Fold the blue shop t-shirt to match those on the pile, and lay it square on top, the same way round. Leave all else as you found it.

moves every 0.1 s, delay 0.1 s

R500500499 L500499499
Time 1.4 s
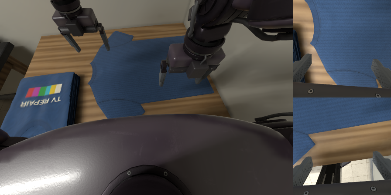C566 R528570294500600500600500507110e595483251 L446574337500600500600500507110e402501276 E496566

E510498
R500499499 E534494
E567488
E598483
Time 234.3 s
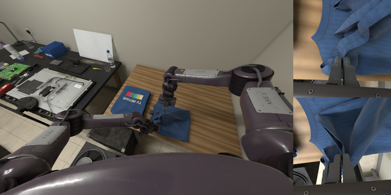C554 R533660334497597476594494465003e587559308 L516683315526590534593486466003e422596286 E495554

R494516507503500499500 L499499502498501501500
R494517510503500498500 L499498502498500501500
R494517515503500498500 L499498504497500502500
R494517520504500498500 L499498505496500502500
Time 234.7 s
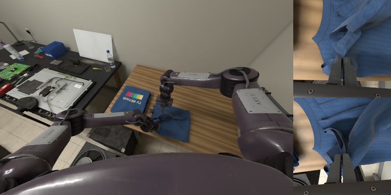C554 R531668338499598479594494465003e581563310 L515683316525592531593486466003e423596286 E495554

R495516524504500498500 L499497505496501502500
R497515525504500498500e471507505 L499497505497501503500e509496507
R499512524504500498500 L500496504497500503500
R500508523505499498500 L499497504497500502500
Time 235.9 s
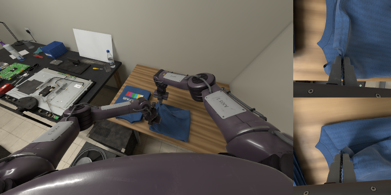C554 R531680364507599492593491465003e555571312 L515680322517597518593489466003e432593290 E495554

hold
hold
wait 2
R501498497
R501498496
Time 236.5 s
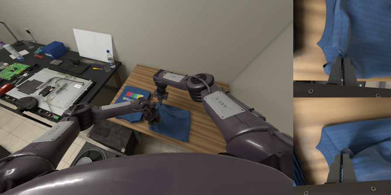C554 R531680365507599492593491465003e554572312 L515680322517597518593490466003e432593290 E495554

hold
hold
hold
R500493499501499500500 L500498501
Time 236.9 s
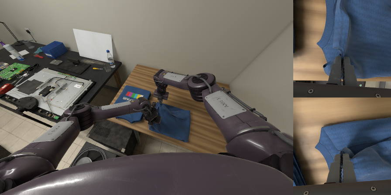C554 R531679365507599492593491465003e555571312 L515680322517597518593490466003e432593290 E495554

R501488501 L500496503
R503484502501500499500 L501495504501500500500
R504481503502500499500 L501494504
R503480503 L501493505502500499500
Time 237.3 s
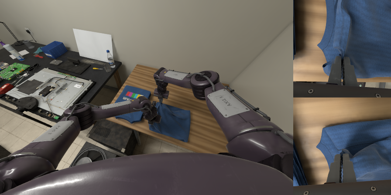C554 R532675366507600493593491465003e557569313 L516679323517597518593490466003e433593291 E495554

R503480503502500500500 L501494505
R502483502502499499500 L501495504
R501486502 L501495502501500500500
R500492500 L500497501
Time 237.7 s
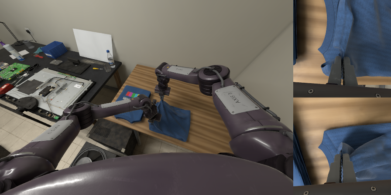C554 R533667368508600497594491466003e562563314 L516677326518596520593489465003e433592291 E495554

hold
R500499498
R500499498501500500500
hold
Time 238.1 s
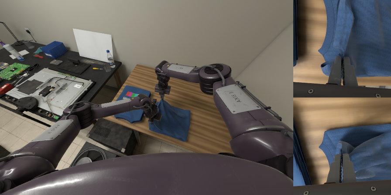C554 R533666368508600497594491466003e562562314 L516676326518596521593490465003e433592291 E495554

hold
hold
hold
R500499499
hold
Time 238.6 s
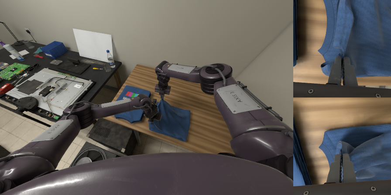C554 R533666368508600497594491466003e563562314 L516676326518596521593490465003e433592291 E495554

R499500498
R499499498
hold
hold
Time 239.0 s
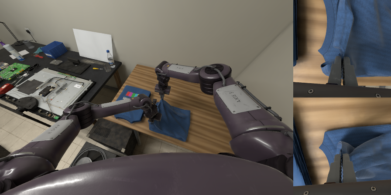C554 R533666369508600497594491466003e562563314 L516676326518596521593490465003e433592291 E495554

R500500498
R500502498e495508500 L499498499e500500503
R499506498e495512500 Le499503503
R500510498e494514500 Le499507503
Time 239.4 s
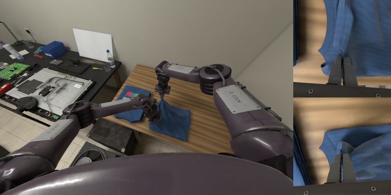C554 R533666369508600497594491466003e562562314 L516675326518596521593490465003e433591292 E495554

R500513498e494516500 Le499509503
R500515498e495519500 Le499511504
R499516498e495521500 Le500512504
R500516498e495520500 Le500512504
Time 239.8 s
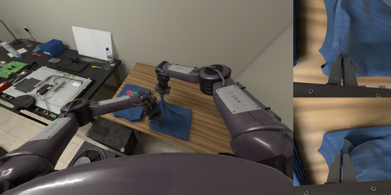C554 R533666369508600497594491466003e562562314 L516668326518596521593490465003e432588293 E495554

R500515498e495518500 L500499499e500511504
R500513498e495516500 Le500509503
R500509498e494513500 Le501506503
R500505498e495508500 L500500498
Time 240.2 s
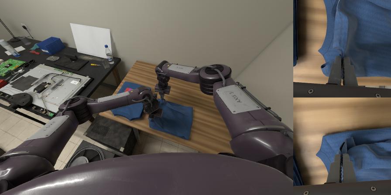C554 R533666369508600497594491466003e562563314 L516661326518596521593490465003e432586294 E495554

hold
L499499499
hold
L499500499
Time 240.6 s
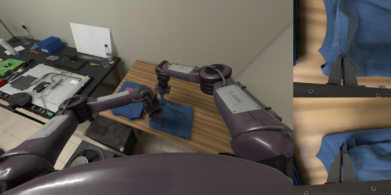C554 R533666369508600497594491466003e562563314 L516660326518596521593490465003e432586295 E495554

hold
hold
Re496509499
Re497514498
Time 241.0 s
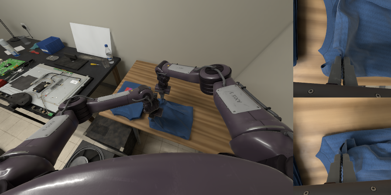C554 R533666369508600497594491466003e562563314 L516660326518596521593490465003e432586295 E495554

Re498515497
Re497516497
R500499498e496516496
Re495515496
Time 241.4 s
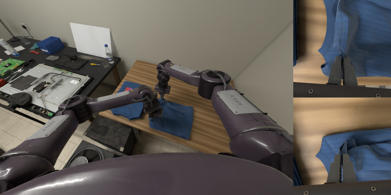C554 R533666369508600497594491466003e564569313 L516660326518596521593490465003e432586295 E495554

Re494513497
Re494513497
Re494513496
Re494512496
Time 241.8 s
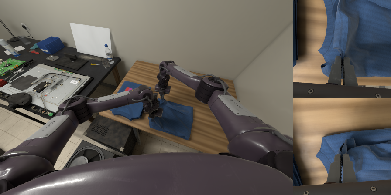C554 R533666369508600497594491466003e564575311 L516660326518596521593490465003e432586295 E495554

Re494511497
Re494510497
Re493510496
R498499498 L498501498500500499500
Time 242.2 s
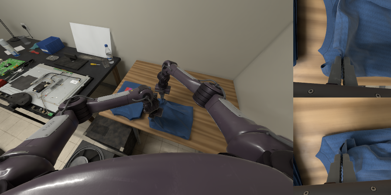C554 R533666369508600497594491466003e563580309 L516660326518596521593490465003e432586295 E495554

R497501497499500499500 L496505497499500499500
R494502497498500498500 L494507496498500498500
R492503497498501497500 L493509496498500498500
R492504498498501497500 L492511495498500498500
